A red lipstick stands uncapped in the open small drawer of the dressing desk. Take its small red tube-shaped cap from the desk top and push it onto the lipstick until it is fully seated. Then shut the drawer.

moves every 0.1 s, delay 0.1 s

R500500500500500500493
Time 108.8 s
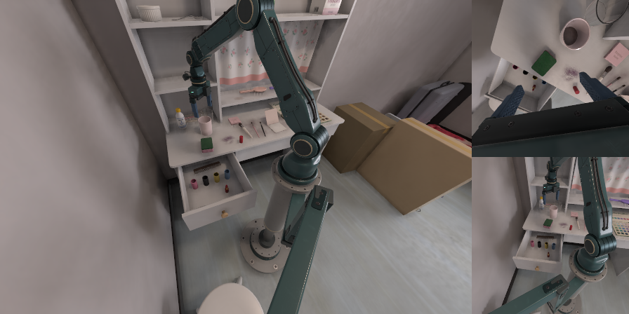C546 R462600424500600500540500592110

R505502500500502500500
R512506501500505500475
R525511503500509500500
R537516505500514500460
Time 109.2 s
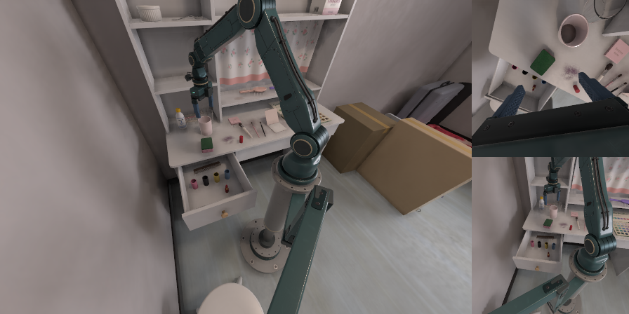C546 R465601424500600500544500590095

R547519506500518500500
R552521505500520500490
R554521505500520500500
R555521506500520500500
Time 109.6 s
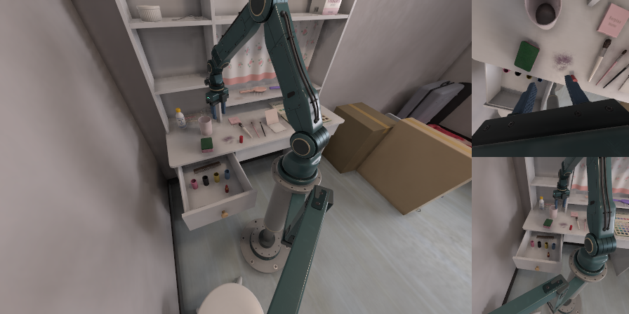C546 R484609426500600500564500577056

R554525506500521500500
R550529506500521500500
R542536504500520499500
R530543503500519499500
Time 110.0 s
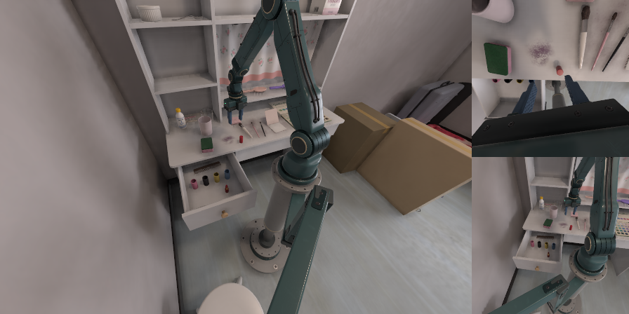C546 R504619429499600500583501556056

R518542501500516499500
R509533501500512500500
R503520500500507500500
hold
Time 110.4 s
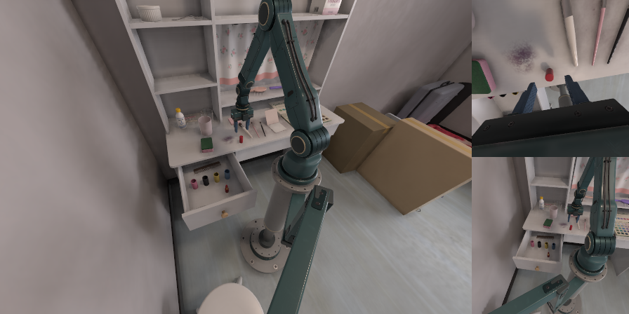C546 R511634429500600500592500538056

hold
hold
hold
R500501500500500500494
R500507497
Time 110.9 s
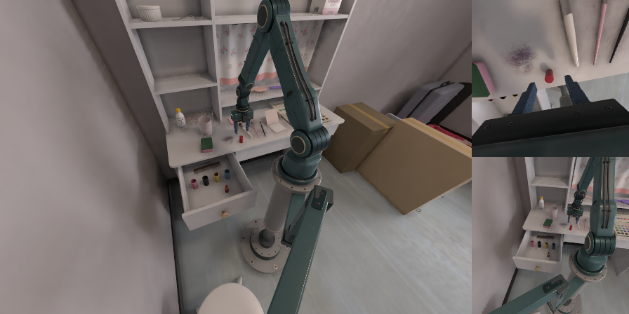C546 R511635429500600500593500537056

R499515494500500500485
R499522493
R499526495500500500496
R500523498
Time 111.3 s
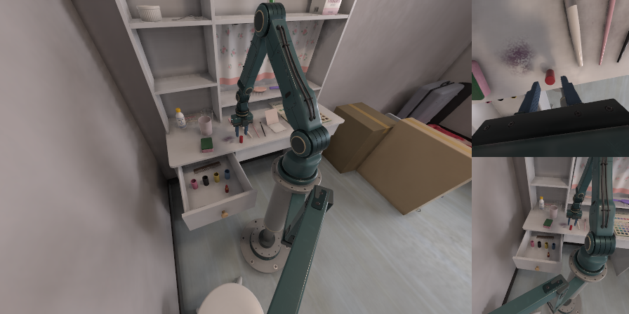C546 R511642427500600500593500537038

R500517499
hold
R500502500
hold
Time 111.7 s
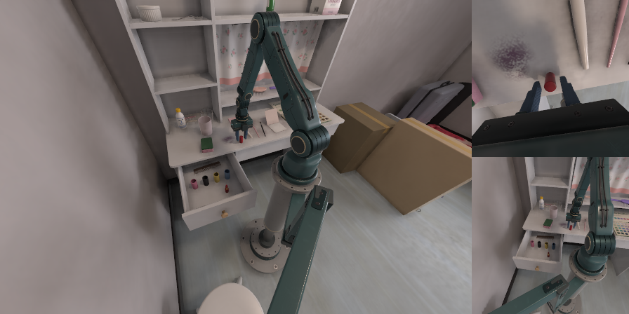C546 R511647427500600500593500537038

R500500500500500500462
hold
hold
hold
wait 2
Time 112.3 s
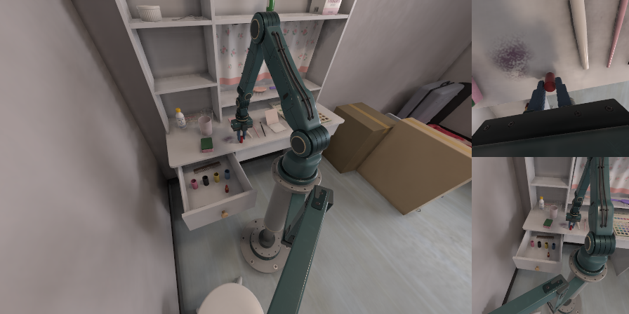C546 R511647427500600500593500537021

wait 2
R499491499
R497481495
R493476480
R488479463
R485489451
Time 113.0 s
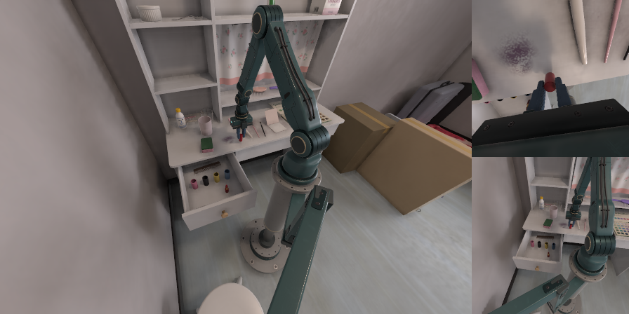C546 R509641424500600500593500537021

R482497447
R482503446
R481503446
R481503445
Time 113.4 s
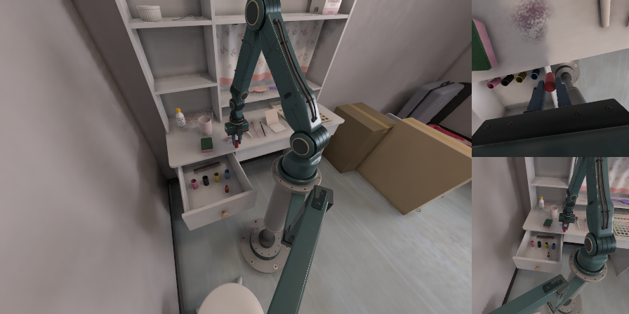C546 R503639404500600500593500537021

R481503445
R481505444
R481508444
R483518451
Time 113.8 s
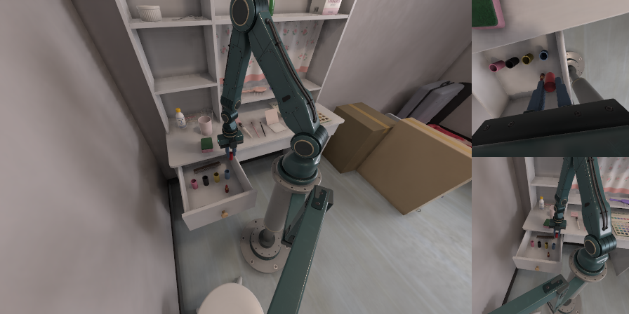C546 R496640383500600500593500537021

R487527464
R493529479
R497523491
R499515498
